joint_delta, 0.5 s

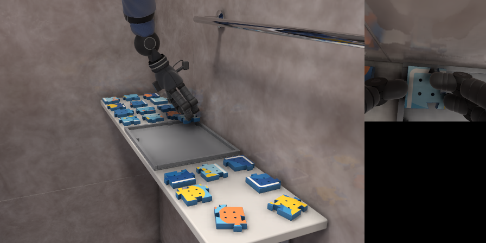R joints 111 16 -125 106 -63 -17 -94, 836 -51 39, 47 -11 -88, 0 -99 13, 35, tips 0 -33 160, 15 14 157, -15 35 161. Torso joints 579. Base. Camera 393 -1073 403, 36 87 -33, 92 -38 0

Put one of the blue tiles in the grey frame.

R492498497496504494499485t500510496i500500500m500485494 B500500500
